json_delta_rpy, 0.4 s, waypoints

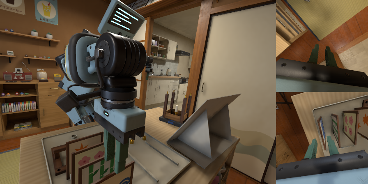R 439 -751 166, 0 0 -100, -79 62 0, 30. L 380 434 239, 0 0 -100, -1 100 0, 20. Base. Camera 511 -973 360, -15 97 -19, 98 17 9

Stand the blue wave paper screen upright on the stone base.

{"right": {"position": {"x": -5.0, "y": 5.2, "z": -42.0}, "rotation": {"roll": 0.0, "pitch": 0.0, "yaw": 0.1}}, "left": {"position": {"x": 0.1, "y": 0.6, "z": -0.8}, "rotation": {"roll": 0.0, "pitch": 0.0, "yaw": -0.1}}, "base": {"forward": -0.1, "left": 0.1, "turn_left": 0.0}}
